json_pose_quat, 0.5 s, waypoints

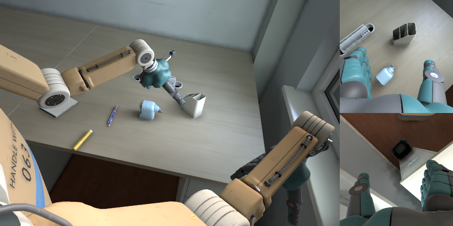R 662 -242 967, 0 0 -100, 0 100 0, 156, tips 0 -96 181, 43 93 184, 14 93 184, -14 93 184, -43 93 184. L 699 349 938, 55 5 -84, 8 -100 0, 156, tips 0 97 180, 43 -93 183, 14 -93 183, -14 -93 183, -43 -93 183. Camera 132 -358 1616, 48 56 -67, 82 -57 11
{"right": {"position": [0.662, -0.242, 0.967], "rotation": [0.001, 0.000, -1.000, 0.002], "gripper": 0.156, "thumb": [0.000, -0.096, 0.181], "index": [0.043, 0.093, 0.184], "middle": [0.014, 0.093, 0.184], "ring": [-0.014, 0.093, 0.184], "little": [-0.043, 0.093, 0.184]}, "left": {"position": [0.699, 0.349, 0.938], "rotation": [0.013, -0.957, -0.040, -0.286], "gripper": 0.156, "thumb": [0.000, 0.097, 0.180], "index": [0.043, -0.093, 0.183], "middle": [0.014, -0.093, 0.183], "ring": [-0.014, -0.093, 0.183], "little": [-0.043, -0.093, 0.183]}}

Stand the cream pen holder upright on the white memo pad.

{"left": {"position": [0.748, 0.316, 0.922], "rotation": [0.019, -0.932, -0.049, -0.358]}}
